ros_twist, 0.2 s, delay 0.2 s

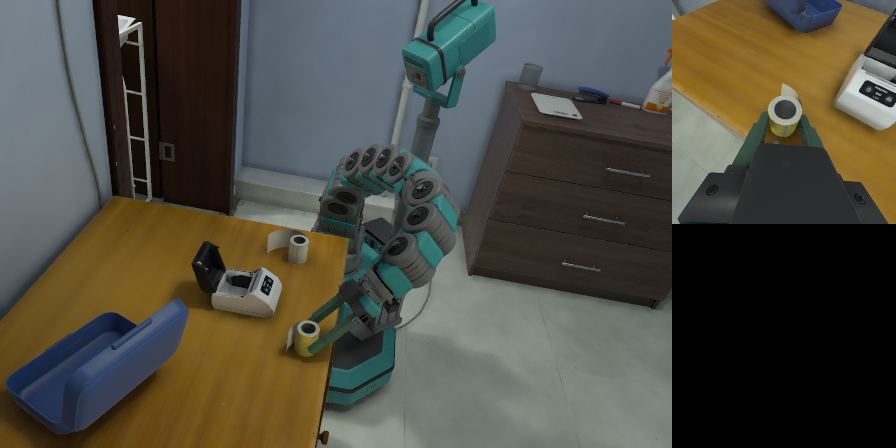R 513 452 788, 72 -21 -66, -28 -96 0, 42. Camera 1010 992 1539, -57 -60 -56, -78 61 14

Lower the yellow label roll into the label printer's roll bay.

twist: {linear: {x: 0.002, y: -0.001, z: 0.002}, angular: {x: 0.00, y: 0.00, z: 0.00}}
gripper: {position: 0.035}
